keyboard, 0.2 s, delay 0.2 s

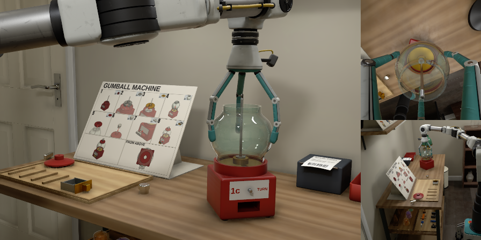R 142 177 938, -1 100 -1, -4 -1 -100, 136, tips 0 -71 199, 64 40 200, -67 40 199. Base. Camera 359, 0 15 99, 100 0 0

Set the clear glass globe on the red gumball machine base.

> a1 f1 x15
